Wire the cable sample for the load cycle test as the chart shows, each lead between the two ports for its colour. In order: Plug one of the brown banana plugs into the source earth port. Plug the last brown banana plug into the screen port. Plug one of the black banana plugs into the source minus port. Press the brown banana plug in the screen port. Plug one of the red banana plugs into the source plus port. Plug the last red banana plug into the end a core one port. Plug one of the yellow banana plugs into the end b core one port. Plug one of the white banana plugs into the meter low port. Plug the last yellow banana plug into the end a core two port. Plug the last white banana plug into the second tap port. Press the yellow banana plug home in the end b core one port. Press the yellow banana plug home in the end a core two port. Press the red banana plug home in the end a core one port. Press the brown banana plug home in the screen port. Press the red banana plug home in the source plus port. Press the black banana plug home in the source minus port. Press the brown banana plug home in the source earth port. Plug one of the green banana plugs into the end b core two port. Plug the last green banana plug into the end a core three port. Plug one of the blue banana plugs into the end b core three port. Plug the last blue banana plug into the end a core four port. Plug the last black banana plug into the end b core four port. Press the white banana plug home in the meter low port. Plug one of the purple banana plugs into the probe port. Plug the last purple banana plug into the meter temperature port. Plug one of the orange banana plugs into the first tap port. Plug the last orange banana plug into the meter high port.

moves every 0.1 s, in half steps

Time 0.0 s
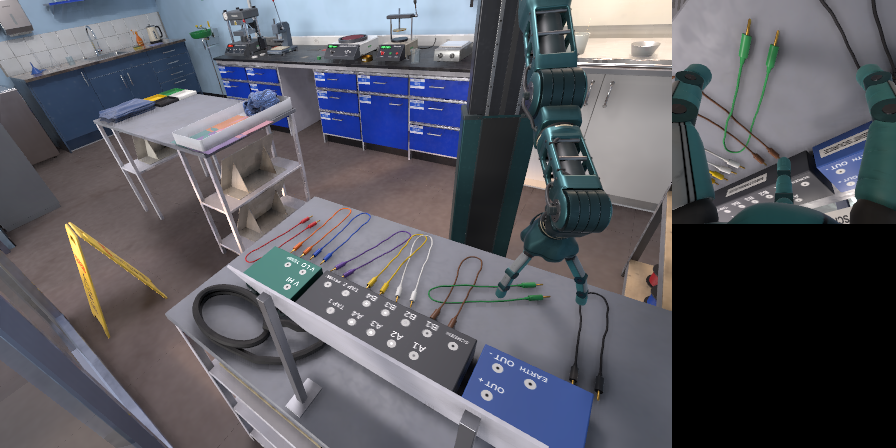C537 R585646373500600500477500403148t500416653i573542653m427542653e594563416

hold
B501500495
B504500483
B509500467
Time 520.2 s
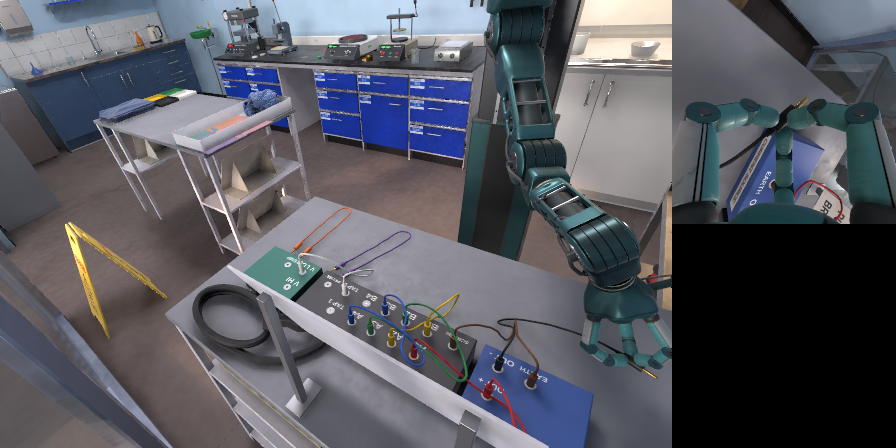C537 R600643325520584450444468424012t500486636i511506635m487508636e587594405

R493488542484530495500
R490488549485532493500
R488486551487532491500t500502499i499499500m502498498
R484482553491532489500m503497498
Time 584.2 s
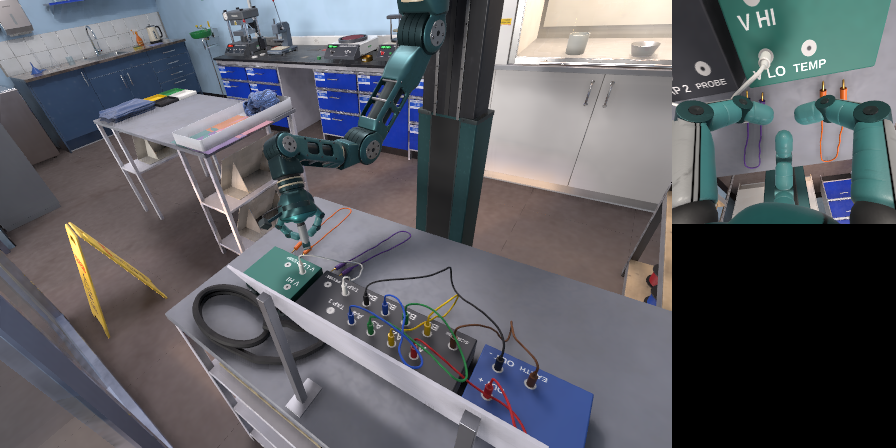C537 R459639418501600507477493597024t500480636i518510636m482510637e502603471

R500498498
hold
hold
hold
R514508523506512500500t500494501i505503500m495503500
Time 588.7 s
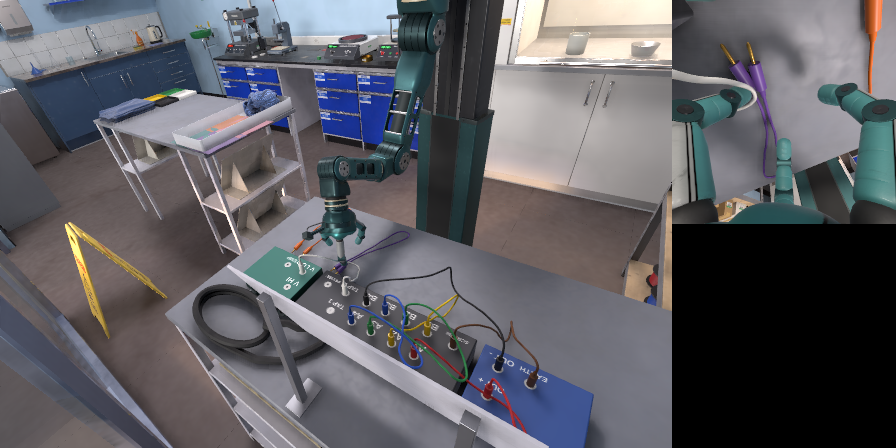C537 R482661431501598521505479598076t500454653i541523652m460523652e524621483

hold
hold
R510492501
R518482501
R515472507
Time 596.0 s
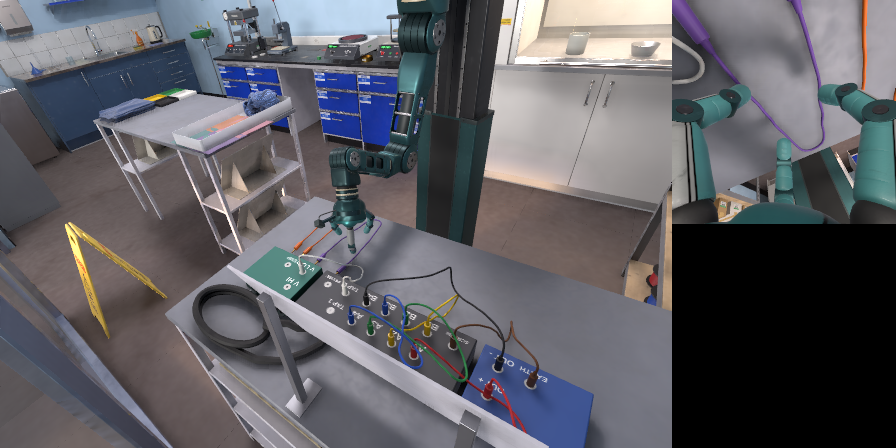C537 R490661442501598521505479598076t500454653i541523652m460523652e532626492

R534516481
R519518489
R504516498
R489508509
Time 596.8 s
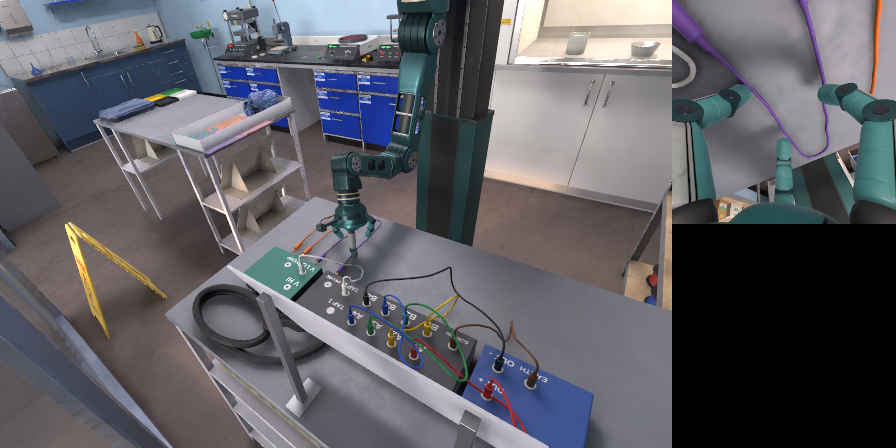C537 R489665444501598521505479598076t500454653i541523652m460523652e533626494

R470500528
R476500524
R485496517
R500486506
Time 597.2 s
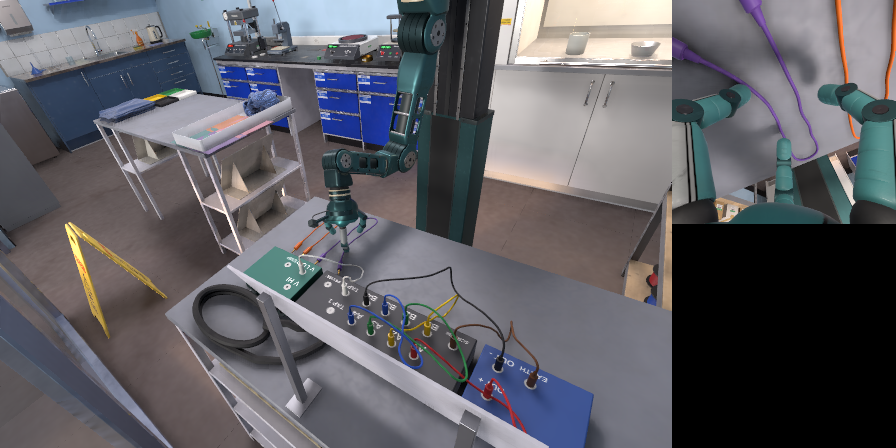C537 R484665449501598520505479598076t500454653i541523652m460523652e531626495

R512472497
R515460493
R508460495
R504476496
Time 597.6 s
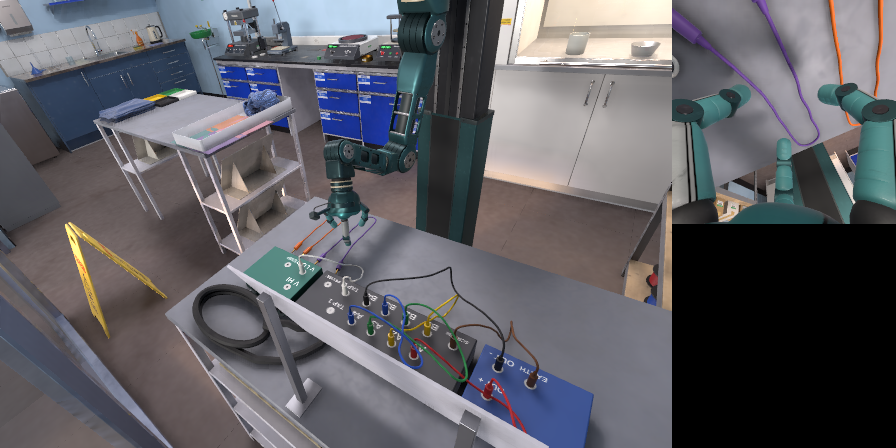C537 R486657449501598521505479598076t500454653i541523652m460523652e530626494

R500492498
hold
hold
hold
R500502500e502494502
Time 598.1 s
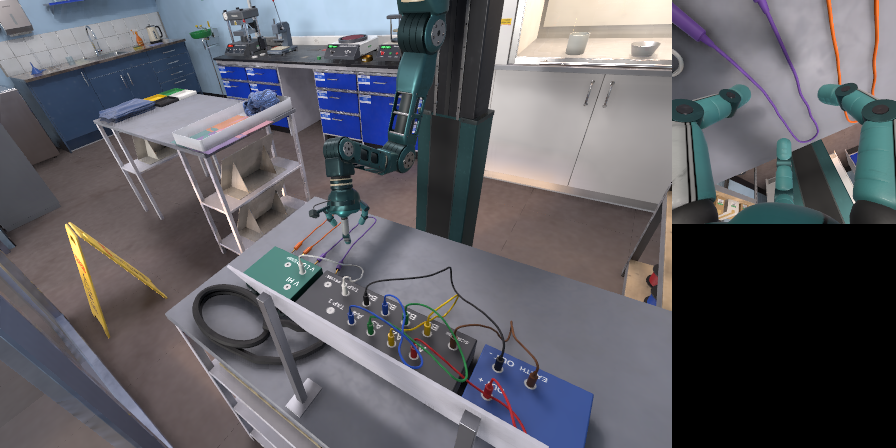C537 R486656448501598521505479598076t500454653i541523652m460523652e530626493

Re506486504
Re508478507
Re509474509
Re509470509
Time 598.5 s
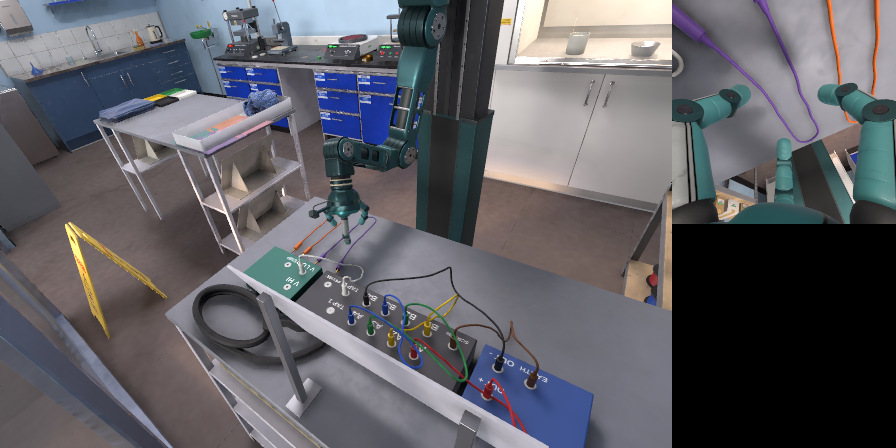C537 R486656448501598521505479598076t500454653i541523652m460523652e531621494

Re509468509
Re509468509
R500500500e508470507
Re506476504
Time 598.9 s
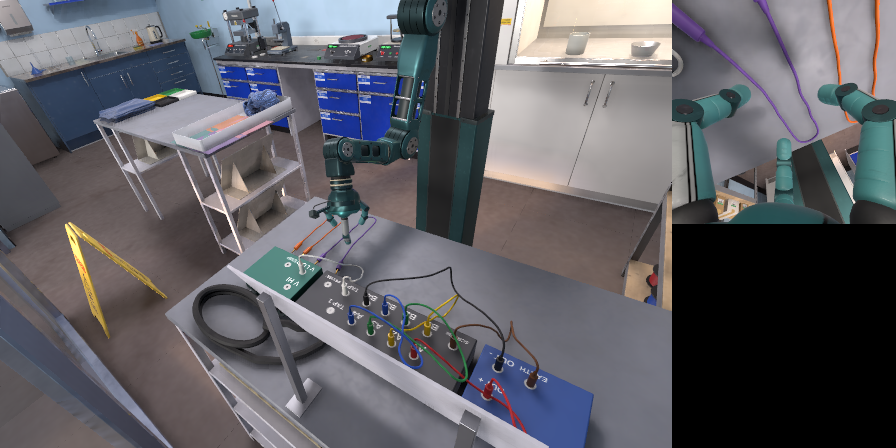C537 R486657448501598521505479598076t500454653i541523652m460523652e533615496

R500498500
Re502492502
hold
hold
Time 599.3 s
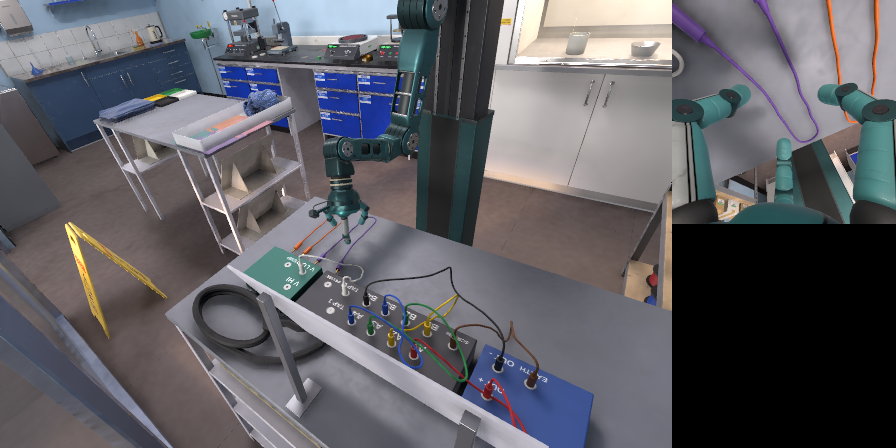C537 R486656448501598521505479598076t500454653i541523652m460523652e534612496

hold
hold
R498500500502492502500t500505496i496498497m504497496
R494500498502484504500t500510490i491495490m509495488
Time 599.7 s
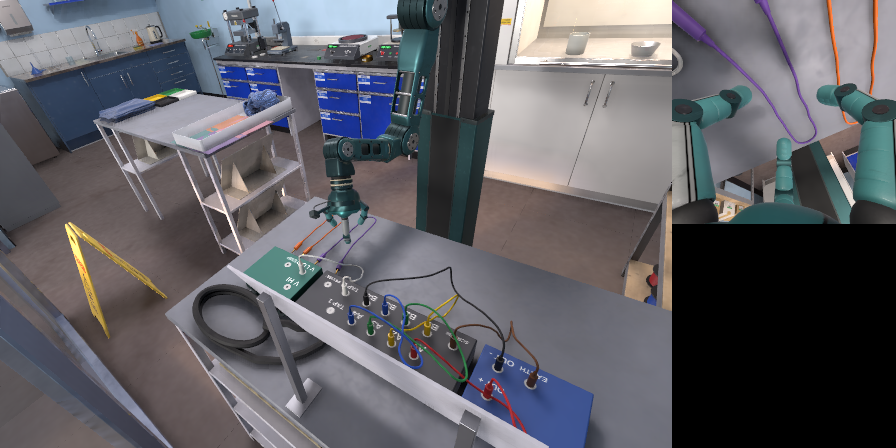C537 R485656448499598521502479598070t500457650i538522650m463521650e534612496

R492500493502476506500t500512486i489494486m511494485
R491500491504468506500t500511488i490494488m510494489
R491500489503464508500t500509493i491495493m509495494
R489500489501464508500t500505498i491495498m509495499
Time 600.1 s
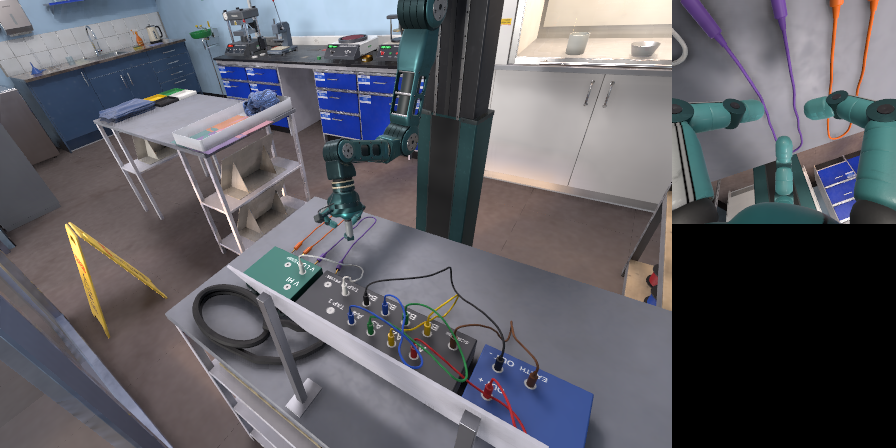C537 R483656447490597522483476596043t500470637i526515637m475515637e533612495

R489500489502466506500i495497499m505497499
R491502489502466506500t500502500i495497500m505497500
R493504487500464506500t500505500i496498500
R493502487498464506500t500506500
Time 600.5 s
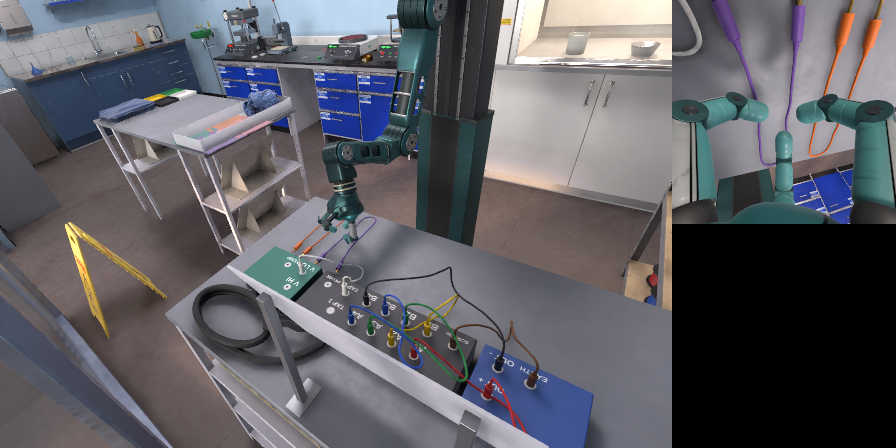C537 R481657444479596518457474586028t500476637i519511637m482511637e532612494

R491502487497466508500t500505500
R491504487499466508500t500500499i498499499m502499499
R493504485498464506500t500502498i495497497m505497497
R493504483496464504500t500500499i499499499m501499499
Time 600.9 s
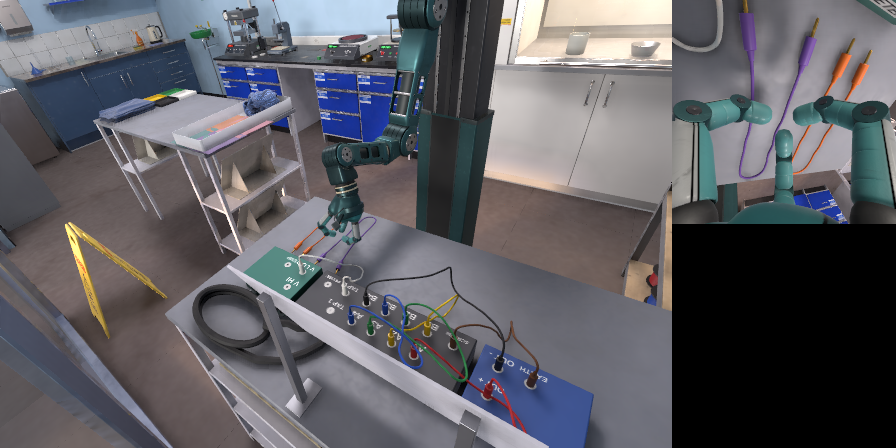C537 R479658440470595509437473573021t500479635i515509635m485509635e531611493

R493504485496464506500t500503499i497498498m503498498
R493504485496464506500t500501501i502501501m498501501
R495506486496466504500
R495506484496466504500m497502502
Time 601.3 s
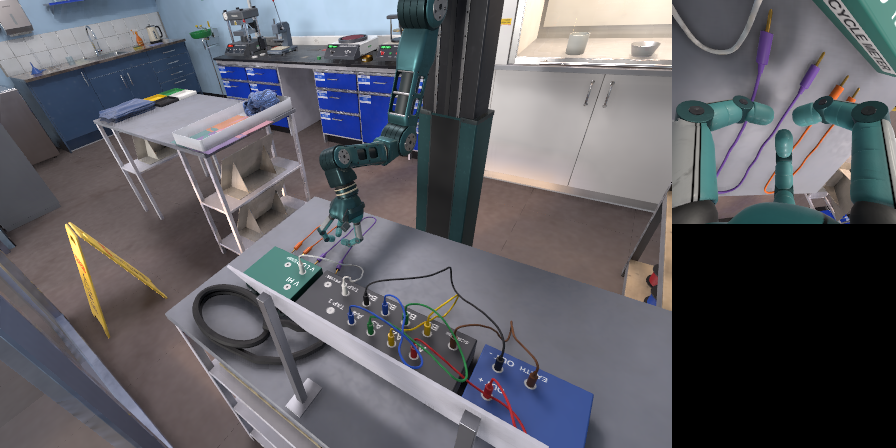C537 R477659437466594498421473555021t500480636i516509636m484509635e530611493

R495506484494466506500i501501501
R495506484492464505500
R497506484492464503500
R497506482492466503500
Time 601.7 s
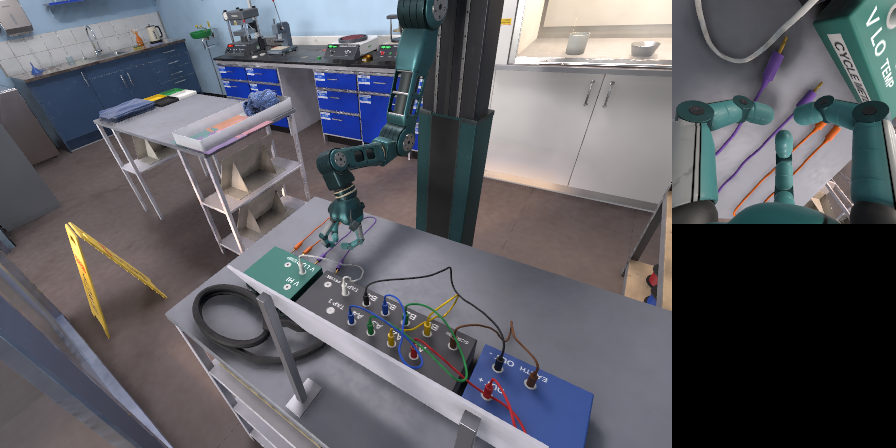C537 R477660432465592483410472533023t500480636i517510636m483510636e529611492

R497508482492466503500
R498508480490466503500
R500508480490466503500
R499508482490466503500
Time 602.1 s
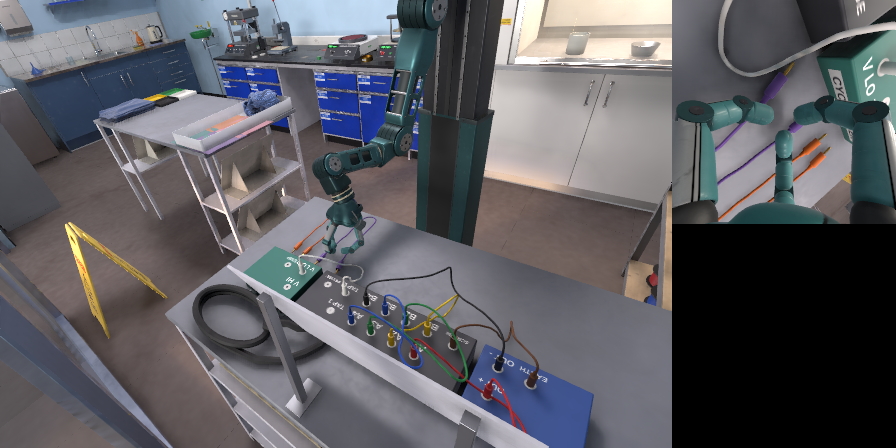C537 R476662428468590469405471514023t500480636i517510636m483510636e528610492

R501510482488466501500
R501510482488468501500
R501508482492474501500
R501508484494482502500
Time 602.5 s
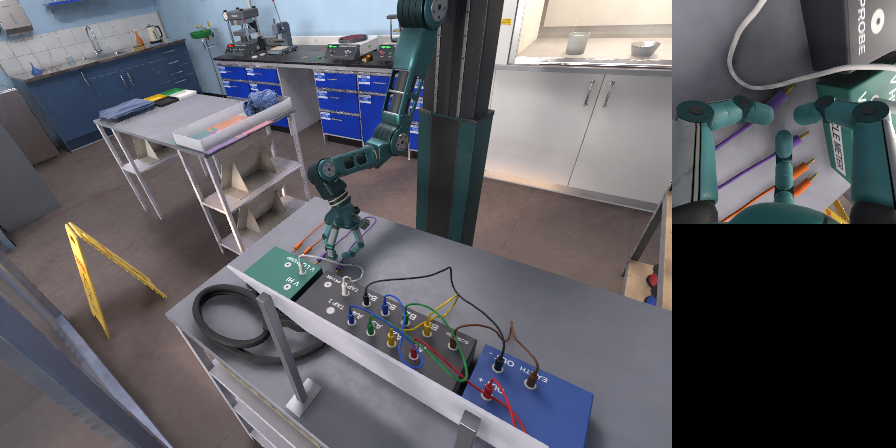C537 R477664424476586455405470493023t500480636i517510636m483510636e525609491

R501506490
hold
hold
hold
R500508498
